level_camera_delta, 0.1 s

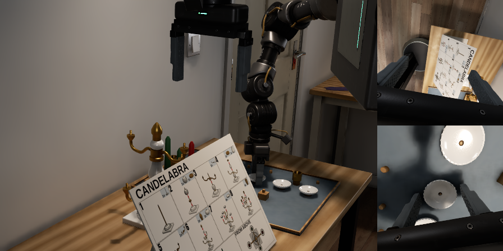R 237 679 1604, 0 100 0, 5 0 -100, 71. L 38 199 872, 0 100 0, -83 0 55, 110. Camera 1507, 1 31 95, 100 -3 0

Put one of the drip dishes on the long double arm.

R501503500500500500500 L500500500
